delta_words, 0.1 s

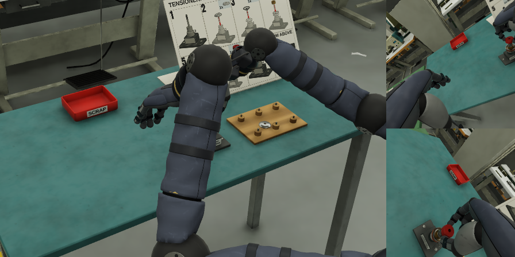R 64 739 1128, 1 100 0, -88 1 48, 12, tips 16 28 124, 15 65 125, 7 45 63, -11 43 56, -22 42 51. L -22 624 865, 0 100 0, 67 0 -74, 96, tips 15 12 123, 21 -106 124, 4 -106 125, -13 -107 122, -28 -104 102. Base. Camera 852, 1 58 82, 100 -3 0

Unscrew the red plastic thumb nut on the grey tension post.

R right 0 ccw 15 close 12t500510498i502490498m500499500r500500501l501499501 L right 0
